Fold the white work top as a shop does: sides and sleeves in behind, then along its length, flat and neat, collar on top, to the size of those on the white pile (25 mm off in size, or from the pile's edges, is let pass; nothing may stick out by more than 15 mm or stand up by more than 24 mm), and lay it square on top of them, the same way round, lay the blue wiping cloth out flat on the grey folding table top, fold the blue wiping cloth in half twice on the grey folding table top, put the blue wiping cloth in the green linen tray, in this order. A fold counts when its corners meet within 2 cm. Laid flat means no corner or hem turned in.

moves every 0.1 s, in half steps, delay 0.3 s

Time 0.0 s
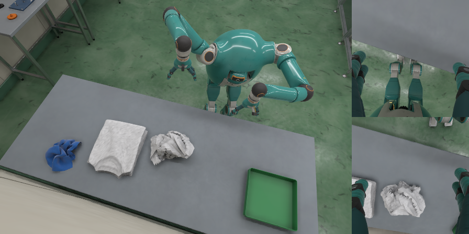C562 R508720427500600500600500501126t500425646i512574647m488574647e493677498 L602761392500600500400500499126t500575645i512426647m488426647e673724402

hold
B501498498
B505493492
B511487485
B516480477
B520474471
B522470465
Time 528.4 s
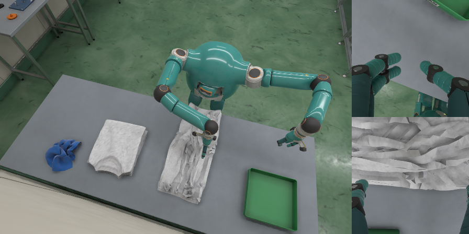C562 R541779349500600500520500598126t500416640i512594636m488594635e482714394 L648758341499600500401499486028t500523646i512478647m488478647e686707405

Rt500499498
Rt500504503i500496503m500496503
Rt500513511i500487510m500486510
Rt500521517i500478515m500478515
Rt500522515i500477514m500477513
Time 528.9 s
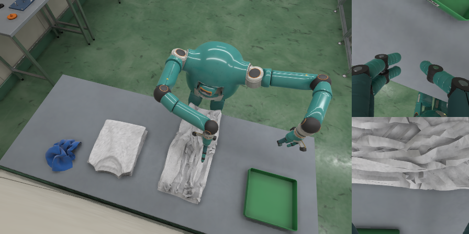C562 R541779349500600500520500598126t500398626i512602629m488602629e482714394 L648758341499600500401499486028t500523646i512478647m488478647e686707405

hold
Rm500492504
hold
Rt500501501
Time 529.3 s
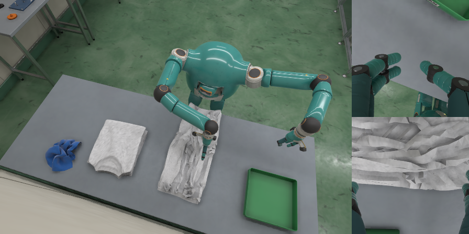C562 R541779349500600500520500598126t500417641i512583642m488582643e482714394 L648758341499600500401499486028t500523646i512478647m488478647e686707405

Rt500501501i500498501m500498501 L494500499t500498500i500501500m500501500
R499502506500492500500t500507503i500494502m500494502 L476504497500502500500t500499500
R498504511500482500500t500504500i500495500m500495500 L455510494500504500500
R495504518500472500500t500503499 L428516490500508500500t500495499i500504499m500504499
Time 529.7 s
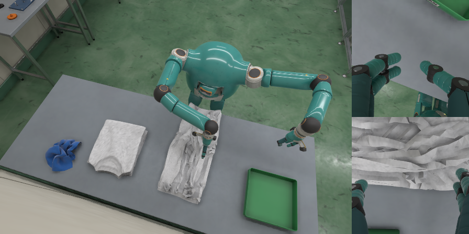C562 R541779349500600500520500598126t500425645i512575646m488575646e482714394 L648758341499600500401499486028t500523646i512478647m488478647e686707405

R495504521500466500500t500505498i500494499m500494499 L407520488500510500500t500496500i500504500m500504500
R495506525500464500500t500503499i500496499m500497499 L400522488500510500500t500496499i500503499m500503499e462508434
R495506525501462502500t500507500i500492500m500493500 L400520488500510500500t500493498i500506499m500505499
R495506525501462502500t500508500i500495500m500496500 L401520485500508500500t500499500i500501500m500500501
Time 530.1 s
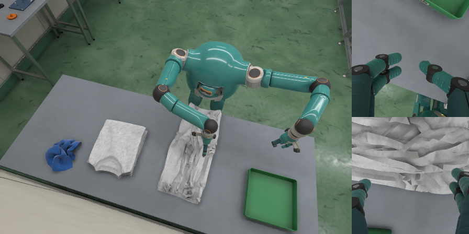C562 R541779351500600500508500600122t500430646i512569647m488569647e480714394 L638760340499600500401499490024t500521645i512480647m488480646e684709399

R495510525502462499500t500509500i500491500m500491500 L399524486500508500500t500497499i500503499m500502499
R495506525500464500500t500508500i500495500m500496500 L401520485498510501500t500499502i500502501m500502501e439512438
R493504526500464500500t500506500i500492500m500492500e484500506 L400520488498510501500t500500501i500501500m500501500
R495504525500462500500t500506500i500495500m500496500 L400520488500510500500t500495498i500504499m500505499
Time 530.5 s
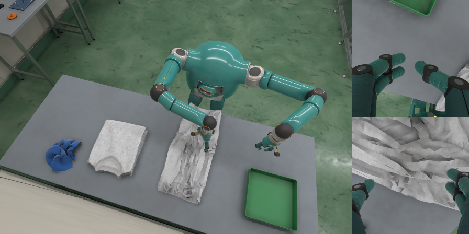C562 R540781356499600500480500598107t500438646i512561647m488562647e477715395 L617765337500600501400500497014t500515644i512485646m488484646e674711384

R497502521500462500500t500506500i500491500m500492500 L400520488498510501500t500499500i500501500m500502500
R496512522504462502500t500506500i500495500m500495500 L401528492500510500500t500495498i500503499m500503499
R496506519502462503500t500507500i500495500m500492500 L402524494500510500500t500500501i500501501m500502501
R500506517501462502500t500506500i500495500m500495500 L405522499498512501500t500498500i500501500m500502500
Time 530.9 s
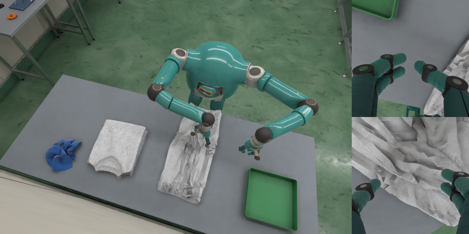C562 R538781361500600499454501589090t500446646i512553647m488554647e473715397 L595769334500600500400500504010t500514645i512487646m488486646e660714370

R498506516501462502500t500506500i500495500m500495500 L408524499498512501500t500494497i500505498m500506498
R498506516501462502500t500505500i500495500m500495500 L406524501500510500500t500499500i500501500m500501500
R498506516501462502500t500506500i500495500m500495500 L405526499500510500500t500496499i500504499m500504499
R498508516502462503500t500504500i500495500m500495500 L405526499498512501500t500503502i500498501m500499501
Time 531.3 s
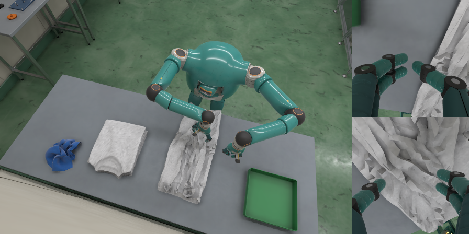C562 R538783366498600500430499572075t500454646i512546647m488547647e472716397 L574775332500600500401500512005t500511644i512488646m488489646e643718361

R498508516502462503500t500504500i500495500m500495500 L403526500498512501500t500496499i500503499m500504499
R500508517501462502500t500505500i500495500m500495500 L406526501498512501500t500504502i500498501m500497501
R498506516501464502500t500505500i500495500m500495500 L411524500498510501500
R499504513501472502500t500504500i500495500m500495500 L428518500498508501500i500498502
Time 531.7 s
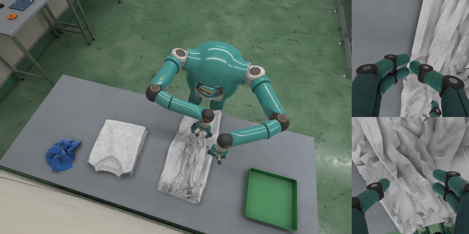C562 R537784369496600501413497549063t500461646i512540647m488541647e471717397 L554780332501600500402501520000t500508643i512491645m488492645e624722356

R499502510503480501500t500501500i500499500m500499500 L450512500500506500500i500499501
R501502504t500508498i500494499m500494499 L476508500
R500502500500498500500t500501500i500498500m500497500
Rt500506499i500495499m500495499
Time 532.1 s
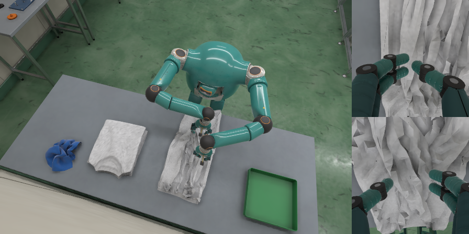C562 R537786372495600500403495525052t500466646i512535647m488536647e471718397 L535785332501600500404501528004t500511645i512490646m488490646e606726355

Rt500497500i500501500m500500501
R500502500t500498500i500500501m500499500 L500502500
R498512501i500501501 L502512499
R498524501 L506524498
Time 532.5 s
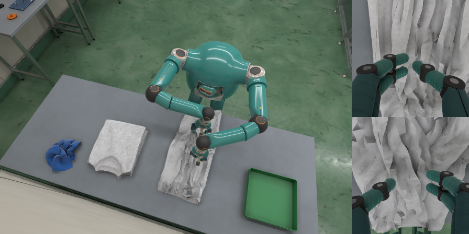C562 R537786373495600501402494521044t500470645i512531646m488531646e470718397 L532786332501600500404501529005t500511645i512489647m488489646e602726356

R497536499t500504499i500497499m500497499e499514498 L511536498
R496544501t500500501i500499499m500500501 L509542496
R497540502t500505499i500495499m500496499 L506540498
R498532501t500500501i500500501m500500501 L503532501e503510498
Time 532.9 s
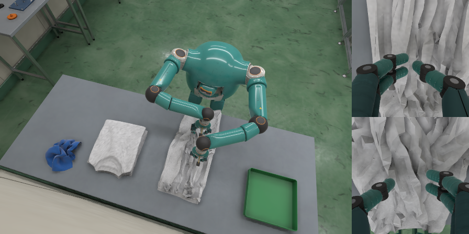C562 R537789373495600501402495521046t500468645i512531647m488531646e470720397 L532789332501600500404500529005t500511645i512489647m488489646e603728356

R500526500t500506499i500496500m500495499 L502526499
R500524500t500499501i500501501m500501501 L502522499
R500516500i500501500m500501500 L499514498
R500512500 L498514501
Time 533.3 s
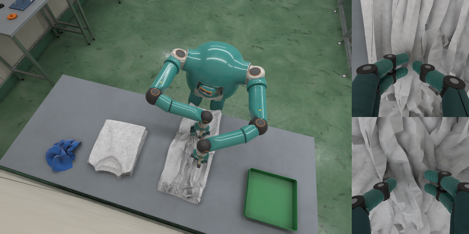C562 R536797373495600501402494521040t500471645i512528646m488528646e470724396 L534797331501600500404501529005t500511645i512489647m488489646e604731355

R500506500t500498500
hold
Lm500500501
hold
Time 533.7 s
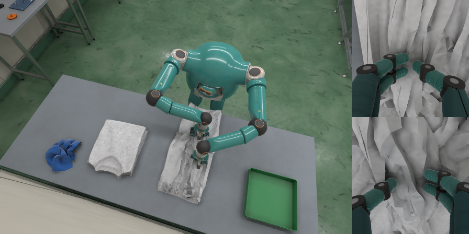C562 R536801373495600501402495521041t500471646i512529647m488529647e470727396 L534801331501600500404501529005t500511645i512489647m488489646e604733355

hold
hold
L499502498
hold
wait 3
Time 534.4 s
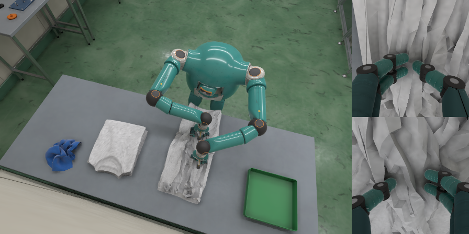C562 R536801373495600501402495521042t500470645i512529647m488529647e470727396 L534801331501600500404501529005t500511645i512490647m488490647e603733355

R503500498t500497500i500502500m500503500 L503500498t500503500i500498500m500497500
R506500498t500494500i500504500m500504500 L506500498t500504500i500495500m500495500
R506500498t500492500i500506500m500506500 L508500497t500506500i500493500m500492500
R506500498i500504500m500504500 L508502497t500504500i500496500
R508500497t500491500i500506500m500506500 L506502498t500506500i500494500m500493500
R508498497t500492500 L506500498i500496500m500497500
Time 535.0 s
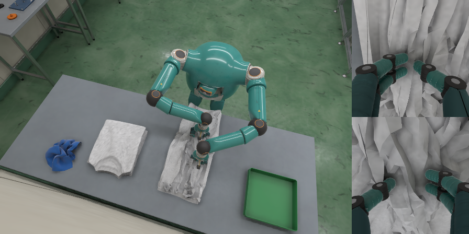C562 R537801373495600501402495521046t500468645i512531647m488531647e471727396 L534801331501600500404501529009t500514645i512488646m488488647e604733355

R508498497t500493500i500506500m500506500 L508500497t500507500i500493500m500495500
R506500498t500497500i500505500m500505500 L508500497t500504500i500496500m500497500
R506500498t500497500i500506500m500506500 L508500497t500506500i500493500m500494500
R508500497i500505500m500505500 L506500498t500504500i500496500m500496500
